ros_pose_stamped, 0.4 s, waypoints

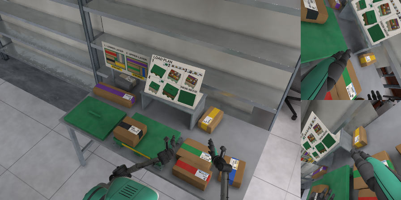R 730 -109 263, -2 98 -20, 93 -6 -37, 30, tips 56 104 74, 27 143 97, 4 153 102, -17 145 97, -40 123 85. L 695 -19 269, 75 -60 -27, -43 -76 48, 30, tips 56 -104 74, 27 -144 97, 4 -153 102, -18 -145 98, -40 -123 85. Base. Camera -251 -410 1643, 60 40 -70, 53 -85 -3
right_pose: {position: {x: 0.7303, y: -0.1094, z: 0.2630}, orientation: {x: -0.640, y: -0.438, z: -0.346, w: 0.528}}
right_gripper: {position: 0.0295}
right_thumb: {thumb_x: 0.0556, thumb_y: 0.1036, thumb_z: 0.0743}
right_index: {index_x: 0.0266, index_y: 0.1433, index_z: 0.0969}
right_middle: {middle_x: 0.0040, middle_y: 0.1529, middle_z: 0.1017}
right_ring: {ring_x: -0.0175, ring_y: 0.1449, ring_z: 0.0971}
right_little: {little_x: -0.0399, little_y: 0.1230, little_z: 0.0850}
left_pose: {position: {x: 0.6953, y: -0.0189, z: 0.2688}, orientation: {x: 0.794, y: -0.058, z: 0.500, w: 0.341}}
left_gripper: {position: 0.0298}
left_thumb: {thumb_x: 0.0557, thumb_y: -0.1035, thumb_z: 0.0743}
left_index: {index_x: 0.0268, index_y: -0.1435, index_z: 0.0967}
left_middle: {middle_x: 0.0040, middle_y: -0.1531, middle_z: 0.1020}
left_ring: {ring_x: -0.0180, ring_y: -0.1447, ring_z: 0.0977}
left_little: {little_x: -0.0397, little_y: -0.1227, little_z: 0.0853}
base: {forward: 0.0000, left: 0.0000, turn_left: 0.000}

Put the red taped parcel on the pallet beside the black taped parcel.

right_pose: {position: {x: 0.6362, y: -0.1801, z: 0.1561}, orientation: {x: -0.756, y: -0.252, z: -0.397, w: 0.455}}
right_gripper: {position: 0.0289}
right_thumb: {thumb_x: 0.0562, thumb_y: 0.1035, thumb_z: 0.0746}
right_index: {index_x: 0.0265, index_y: 0.1434, index_z: 0.0968}
right_middle: {middle_x: 0.0040, middle_y: 0.1530, middle_z: 0.1021}
right_ring: {ring_x: -0.0175, ring_y: 0.1447, ring_z: 0.0969}
right_little: {little_x: -0.0399, little_y: 0.1229, little_z: 0.0851}
left_pose: {position: {x: 0.6287, y: -0.0209, z: 0.1518}, orientation: {x: 0.765, y: -0.229, z: 0.402, w: 0.447}}
left_thumb: {thumb_x: 0.0563, thumb_y: -0.1035, thumb_z: 0.0745}
left_index: {index_x: 0.0268, index_y: -0.1436, index_z: 0.0965}
left_middle: {middle_x: 0.0042, middle_y: -0.1528, middle_z: 0.1023}
left_ring: {ring_x: -0.0177, ring_y: -0.1443, ring_z: 0.0981}
left_little: {little_x: -0.0397, little_y: -0.1227, little_z: 0.0855}
